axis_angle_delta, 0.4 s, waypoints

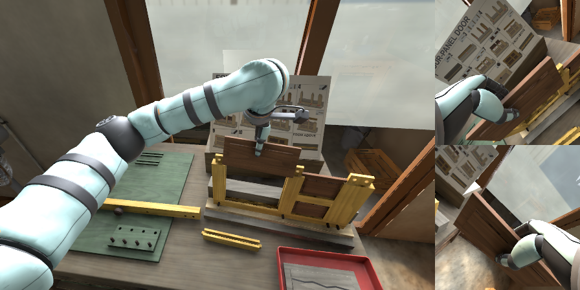R 454 -480 1208, 0 0 -100, 100 0 0, 9, tips 14 26 105, 21 47 106, 5 48 105. L 495 14 1142, -23 0 -97, -97 -1 23, 9, tips 12 -27 105, 20 -48 106, 5 -49 105. Base. Head 14 36. Camera 108 19 1460, 75 20 -63, 25 -97 -2

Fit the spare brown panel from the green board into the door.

right position: 0.0 0.0 0.1; rotation: -0.18 0.41 0.89 0.7; gripper: 0.0; thumb: 0.2 1.5 -0.5; index: -0.3 -0.9 -0.3; middle: 0.0 -0.4 -0.2
left position: 0.8 0.2 -0.2; rotation: -0.42 0.82 0.39 3.0; gripper: 0.0; thumb: 0.3 -1.4 -0.4; index: -0.2 0.7 -0.3; middle: -0.1 0.7 -0.3
base: 0.1 -0.1 0.1
